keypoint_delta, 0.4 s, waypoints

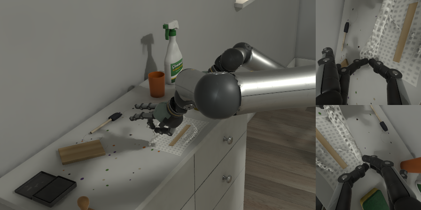R 56 710 1407, -71 70 7, -36 -45 82, 0, tips 0 -7 145, 23 -5 144, 0 10 148, -23 87 142. L -47 711 1239, -44 73 53, 75 62 -23, 0, tips 0 10 143, 23 -88 140, 0 -7 144, -23 -78 145. Camera 776, -2 45 89, 100 5 0

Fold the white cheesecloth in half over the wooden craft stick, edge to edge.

R531523490487487488488488488t500507497i500500500m500489496r500501499 L529525472495483519496481517t500497499i500499500m500505498r500499499
